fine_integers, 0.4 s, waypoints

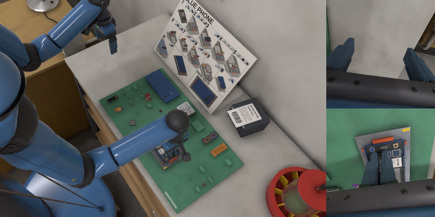R 457 -292 49, 0 0 -100, -100 6 0, 8. L 520 216 132, 1 0 -100, 0 100 0, 94. Base. Camera 125 -563 1069, 35 36 -86, 78 -63 6
45740,-29172,4888,-21506,22884,70,794,52019,21555,13153,9,31283,35,9400,0,0,0

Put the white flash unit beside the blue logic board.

45765,-29171,4495,-21484,22923,69,531,52003,21551,13159,9,31283,38,9400,16,-1,0
